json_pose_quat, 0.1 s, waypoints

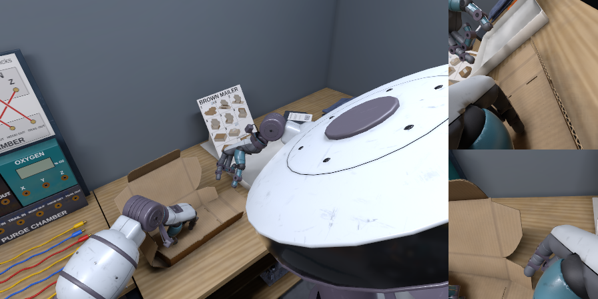R 693 -202 125, -24 63 -74, 97 8 -24, 49, tips 22 11 153, 22 105 154, 9 55 93. L 662 12 23, 21 4 -98, -24 97 -1, 32, tips 21 -21 153, 21 -94 154, 9 -54 93. Base. Camera 16 202 808, 70 -42 -57, -56 -82 -9
{"right": {"position": [0.693, -0.202, 0.125], "rotation": [0.330, -0.661, -0.658, -0.146], "gripper": 0.049, "thumb": [0.022, 0.011, 0.153], "index": [0.022, 0.105, 0.154], "middle": [0.009, 0.055, 0.093]}, "left": {"position": [0.662, 0.012, 0.023], "rotation": [0.108, -0.121, 0.987, 0.010], "gripper": 0.032, "thumb": [0.021, -0.021, 0.153], "index": [0.021, -0.094, 0.154], "middle": [0.009, -0.054, 0.093]}, "base": [0.000, 0.000, 0.000]}

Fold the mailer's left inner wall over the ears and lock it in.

{"right": {"position": [0.704, -0.185, 0.113], "rotation": [0.356, -0.699, -0.582, -0.215], "gripper": 0.048, "thumb": [0.021, 0.011, 0.153]}, "left": {"position": [0.662, 0.013, 0.009], "rotation": [0.103, -0.118, 0.988, 0.009], "thumb": [0.022, -0.022, 0.153], "index": [0.022, -0.094, 0.154], "middle": [0.009, -0.054, 0.094]}, "base": [0.000, 0.000, -0.001]}
